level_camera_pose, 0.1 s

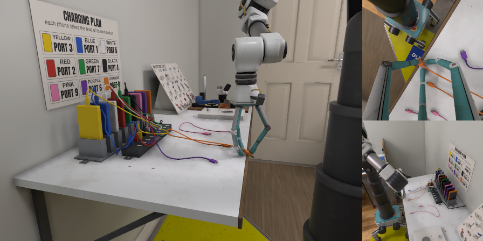R 191 272 677, 4 100 0, -95 4 30, 23, tips 0 -18 198, 15 9 200, -15 9 199. Base. Camera 286, 0 25 97, 100 2 0
R548568419504600500405504530023t500500500i500500500m500500500 B500500500

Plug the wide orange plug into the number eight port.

R548568419493600503405493530023t500500502
